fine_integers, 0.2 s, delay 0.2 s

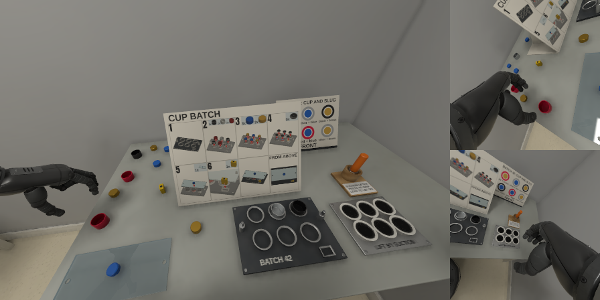R 298 -302 304, 0 0 -100, 100 0 0, 60, tips 15 10 124, 21 85 126, 4 85 125, -12 85 122, -27 83 111. L 240 475 126, 1 1 -100, -95 30 -1, 60, tips 15 -9 125, 24 -84 126, 7 -84 125, -10 -41 66, -22 -39 60. Base. Camera 153 27 461, 72 25 -65, 29 -96 -4
29773,-30158,30416,-22206,-22211,-7,6038,1509,950,12430,2093,8488,12551,409,8488,12538,-1239,8495,12168,-2662,8325,11076,23956,47471,12620,-18493,25169,37,5983,1531,-917,12470,2411,-8401,12567,661,-8398,12539,-972,-4064,6620,-2161,-3923,5951,0,0,0

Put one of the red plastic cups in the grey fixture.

29742,-30168,30406,-22209,-22221,-13,6025,1521,919,12431,2096,8448,12553,406,8505,12537,-1244,8530,12168,-2759,8661,10867,23896,47634,6282,-18734,25135,-43,5971,1455,-890,12469,2406,-8430,12558,664,-8406,12543,-974,-4064,6624,-2120,-3929,5889,10,15,-1
